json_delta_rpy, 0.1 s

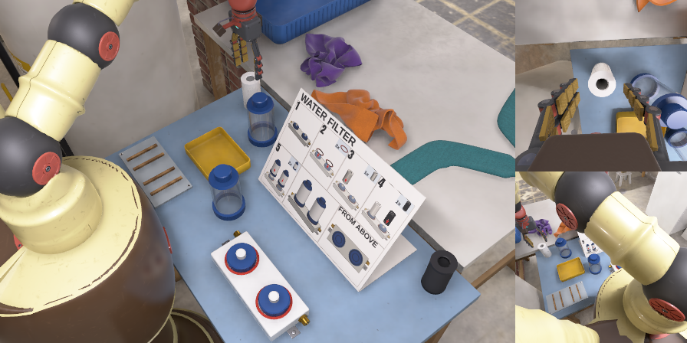R 577 493 155, 0 0 -100, 24 -97 0, 80. Camera 250 -620 1134, 17 59 -79, 93 -35 -6

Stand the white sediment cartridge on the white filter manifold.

{"arm": {"position": {"x": -0.1, "y": -0.2, "z": -10.2}}}
